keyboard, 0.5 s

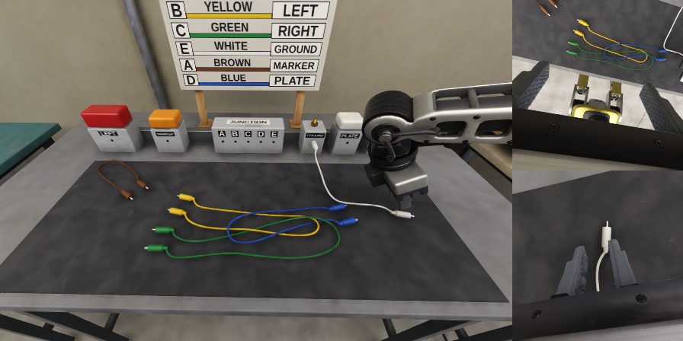R 296 333 278, 50 87 1, 2 0 -100, 27. L -107 -44 308, 0 100 0, 100 0 0, 110. Base. Head 0 43. Camera 386, 0 68 73, 100 0 0

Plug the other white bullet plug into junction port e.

R> d16 f6 s10 e11 z3
